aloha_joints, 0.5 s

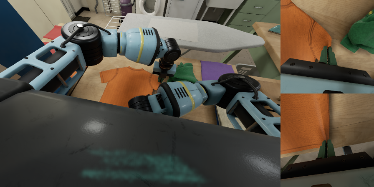R joints 94 6 -100 122 67 -91 119, 248 29 831, 0 0 -100, -1 -100 0, 4. L joints 109 1 -103 72 90 -76 71, 514 -42 849, 0 0 -100, 0 -100 0, 4. Torso joints 430. Base. Head 11 63. Camera 163 13 1320, 45 9 -89, 20 -98 0
[1.910, 0.022, -1.800, 1.251, 1.564, -1.326, 1.235, 0.04, 1.640, 0.100, -1.742, 2.137, 1.168, -1.586, 2.069, 0.04, 0.430, 0.000, 0.000, 0.000, 0.201, 1.098]

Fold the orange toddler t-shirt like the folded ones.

[1.935, -0.077, -1.783, 1.155, 1.600, -1.356, 1.231, 0.04, 1.653, 0.229, -1.744, 2.263, 1.161, -1.591, 2.064, 0.04, 0.430, 0.000, 0.000, 0.000, 0.203, 1.098]
